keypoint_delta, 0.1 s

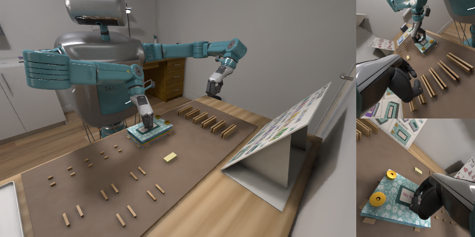R -114 383 555, 0 100 0, 46 0 -89, 0, tips 18 39 106, 19 55 107, 7 43 68. L 171 288 685, 0 100 0, 70 0 72, 2, tips 18 -35 106, 18 -59 108, 6 -44 74. Base. Camera 1230, 2 52 86, 100 -4 0

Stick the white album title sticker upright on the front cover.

R485462497485500526514500472t496473509i497524507m500499504 L500500500t500500500i500500500m499500500 B500500500
